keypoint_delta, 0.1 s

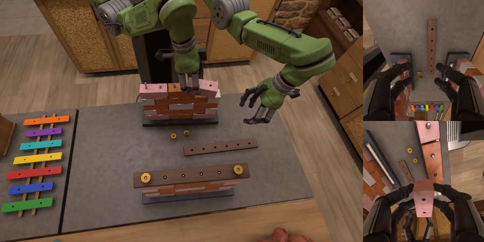R 54 490 403, 24 97 -4, 15 0 99, 33, tips 19 -24 146, 18 25 146, -18 25 146, -18 -24 146. L 248 562 343, -27 96 -2, 5 0 -100, 48, tips 18 33 147, 18 -32 146, -18 -33 147, -18 32 147. Base. Camera 782, 2 88 48, 100 -2 0

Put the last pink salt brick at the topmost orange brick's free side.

R521486522513499521499499493t500528488i500461480m500461481r500538481 L500500500500500496500500505i500501500m500500500r500500500 B500500500
